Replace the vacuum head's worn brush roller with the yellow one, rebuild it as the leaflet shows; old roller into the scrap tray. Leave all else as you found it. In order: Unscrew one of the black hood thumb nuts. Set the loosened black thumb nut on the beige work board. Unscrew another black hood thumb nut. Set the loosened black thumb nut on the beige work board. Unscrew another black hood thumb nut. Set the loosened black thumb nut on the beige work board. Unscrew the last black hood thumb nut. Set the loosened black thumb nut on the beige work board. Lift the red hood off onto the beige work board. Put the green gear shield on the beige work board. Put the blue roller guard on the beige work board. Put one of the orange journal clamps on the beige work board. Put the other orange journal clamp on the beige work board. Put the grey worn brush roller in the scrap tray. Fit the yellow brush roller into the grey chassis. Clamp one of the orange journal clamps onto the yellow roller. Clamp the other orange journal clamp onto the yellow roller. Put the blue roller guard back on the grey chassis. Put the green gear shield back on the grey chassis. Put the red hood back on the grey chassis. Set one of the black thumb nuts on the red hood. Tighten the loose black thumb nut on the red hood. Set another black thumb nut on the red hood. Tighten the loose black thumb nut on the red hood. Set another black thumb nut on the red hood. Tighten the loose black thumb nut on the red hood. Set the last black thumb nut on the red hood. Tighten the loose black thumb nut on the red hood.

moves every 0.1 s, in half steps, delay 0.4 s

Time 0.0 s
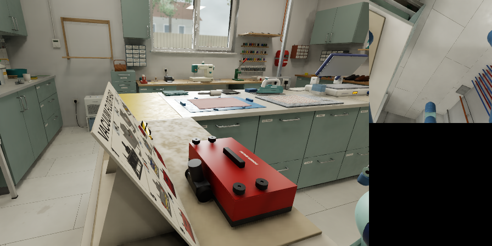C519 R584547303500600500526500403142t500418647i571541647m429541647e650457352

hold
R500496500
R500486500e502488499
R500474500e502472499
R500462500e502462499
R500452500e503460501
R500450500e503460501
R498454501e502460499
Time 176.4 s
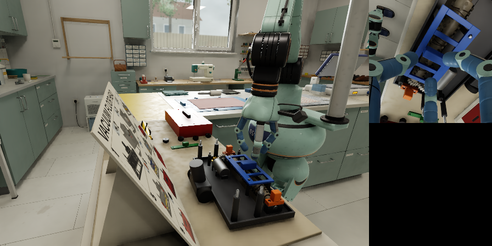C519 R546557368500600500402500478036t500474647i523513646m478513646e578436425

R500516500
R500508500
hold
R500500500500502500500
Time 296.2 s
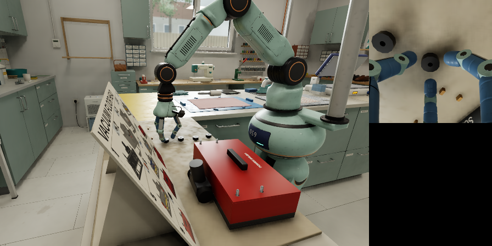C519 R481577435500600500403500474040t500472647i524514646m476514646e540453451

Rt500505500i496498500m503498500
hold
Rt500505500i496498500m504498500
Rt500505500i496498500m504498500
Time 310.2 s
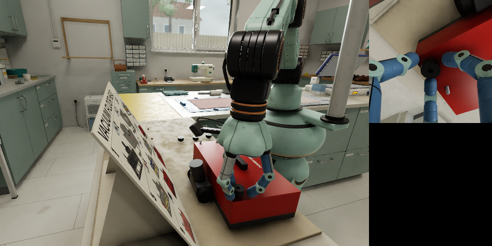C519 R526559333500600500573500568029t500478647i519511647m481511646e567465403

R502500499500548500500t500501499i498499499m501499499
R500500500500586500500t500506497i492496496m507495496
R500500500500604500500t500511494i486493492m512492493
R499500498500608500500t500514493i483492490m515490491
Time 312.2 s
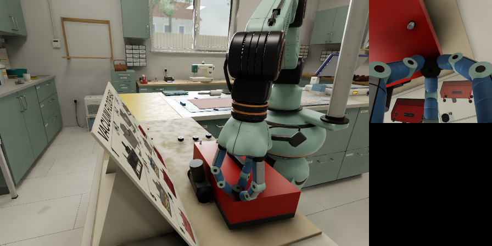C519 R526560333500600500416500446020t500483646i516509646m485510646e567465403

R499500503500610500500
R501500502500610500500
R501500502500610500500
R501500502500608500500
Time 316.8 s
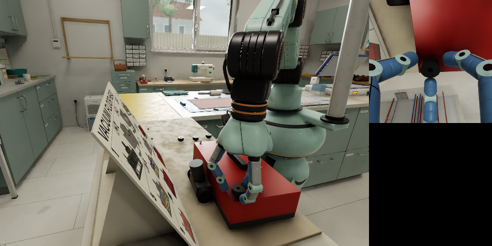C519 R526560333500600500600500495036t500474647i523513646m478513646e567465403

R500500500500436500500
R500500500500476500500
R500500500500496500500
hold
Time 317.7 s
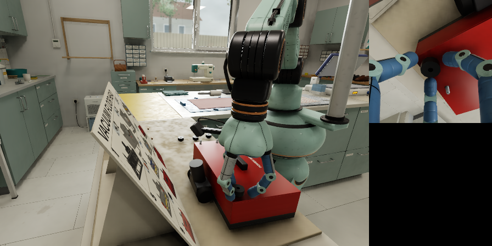C519 R526559333500600500573500568035t500475647i522512646m478513646e567465403

R500502500500504500500t500505500i496498500m504498500
R501500502500510500500t500499499i500500501m504498500
R501500502500546500500t500502499i499500500m500500501
R500500500500588500500t500507497i493496497m505497497
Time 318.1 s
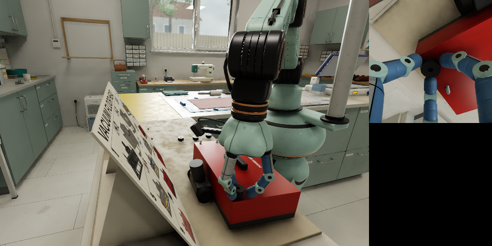C519 R526559333500600500574500568025t500480647i518510646m482510646e567465403

R500500500500606500500t500512495i487493493m510493494
R500500500500608500500t500515493i483490490m515489490
R500498500500608500500t500514494
R500498500500610500500i485491492m514490492
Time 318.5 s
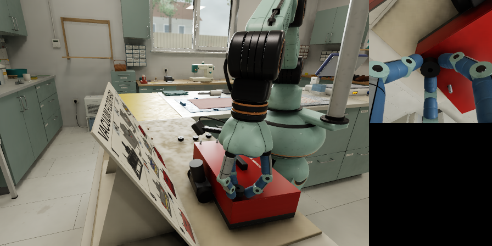C519 R526560333500600500592500538022t500482647i516510647m484510647e567465403

R500498500500612500500
R500498500500608500500m513489492
R500498500500608500500
R500498500500610500500
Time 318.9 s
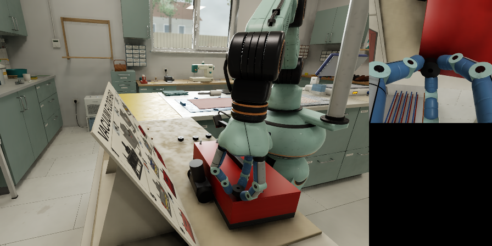C519 R526560333500600500591500459019t500483646i515509646m485510646e567465403

R500498500500608500500
R500498500500608500500
R500498500500610500500
R501500502498610501500
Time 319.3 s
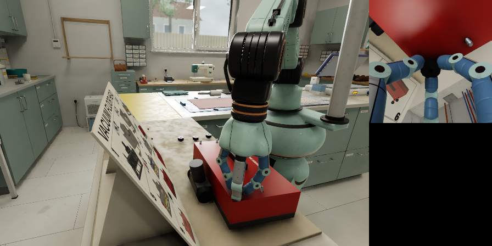C519 R526560333500600500541500409019t500483646i515509646m485510646e567465403

R501500502498610501500i486490492m513488492
R501498502500610500500
R500498500500610500500
R500500500500610500500
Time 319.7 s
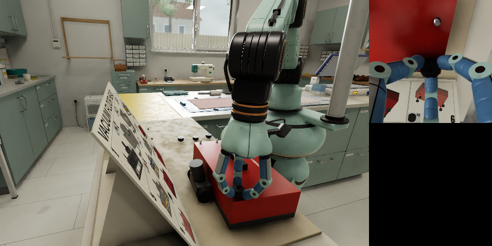C519 R526560333500600501462500407019t500483646i515509646m485510646e567465403

R500500500500608500500
R500500500500608500500
R501498502500610500500
R501498502498610501500
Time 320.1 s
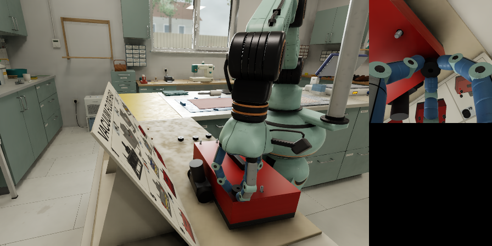C519 R526560333500600500406500465019t500483646i515509646m485510646e567465402

R500498500500610500500
R500498500500610500500
R500498500500610500500
R500498500500608500500
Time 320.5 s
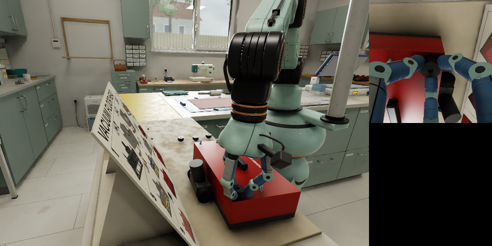C519 R526560333500600500415500553019t500483647i515509646m485510646e567465403

R502498499500610500500
R503498501501602502500i486489491m512487491
R502498499500566500500
R502498499500524500500
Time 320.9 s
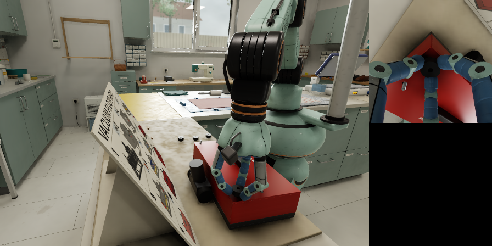C519 R526560333500600500480500598019t500483647i515509646m485510646e567465403

hold
Rt500512495i488491493m509489493
Rt500509496i490493495m508492495
R500498500500498500500t500503499i497497499m503497499
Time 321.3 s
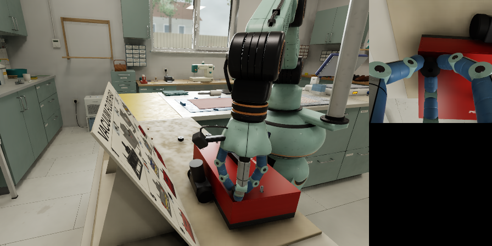C519 R526560333500600500529500596019t500483647i515509646m485509646e567465403

R500498500500496500500t500499500i501500500m499500500
R500500500500496500500t500497500i503501500m497501500
R500500500500490500500t500495499i504502499m496502499
R500500500500456500500t500492499i506504499m493504499
R500500500502420499500t500495500i505503500m495502501
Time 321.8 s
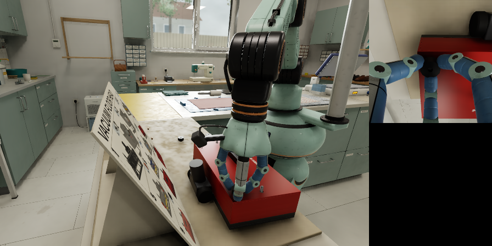C519 R526560333500600500528500596022t500481647i516509647m484510646e567465403

R500500500502404499500i503502500m497501501
R500500500500398500500
R500500500500398500500
R498500501500400500500
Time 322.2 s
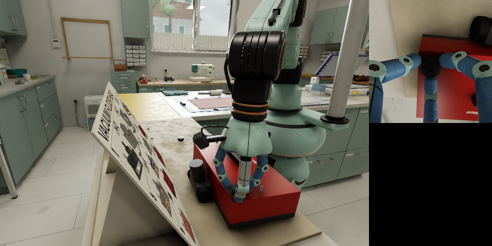C519 R526560333500600500497500600035t500474646i522513646m478513646e567465403

R498500501500400500500
R500500500500400500500
R500500500500400500500
R500500500500400500500
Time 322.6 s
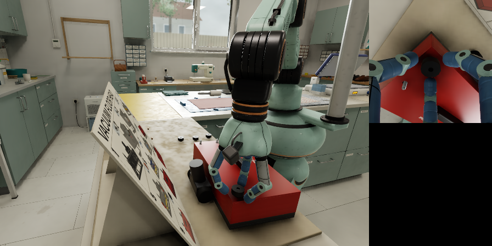C519 R526560333500600500436500577037t500474647i523513646m477513646e567465403

R500500500500400500500
R500500500500398500500
R500500500500398500500
R500500500502398499500
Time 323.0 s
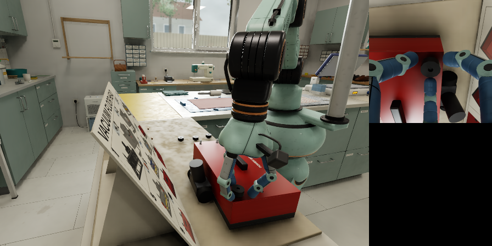C519 R526560333500600500400500503037t500474647i523513646m477513646e567465403

R500500500502400499500
R500502500500400500500
R500502500500398500500
R500500500500400500500
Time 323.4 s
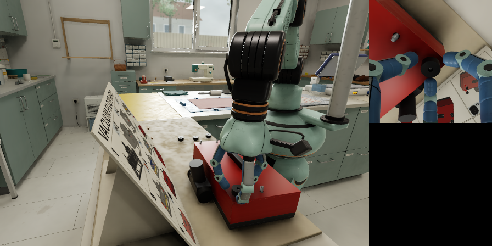C519 R526560333500600500425500434037t500474647i523513646m477513646e567465403

R500500500500398500500
R500500500500406500500
R500500500500440500500
hold
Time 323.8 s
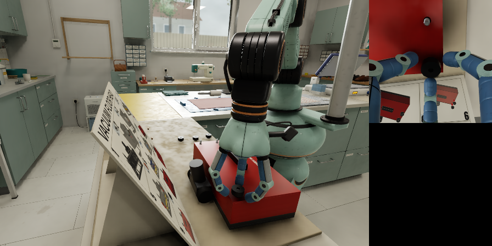C519 R526560333500600500491500400037t500474647i523513646m477513646e567465403

hold
R500500500500500500500
hold
hold
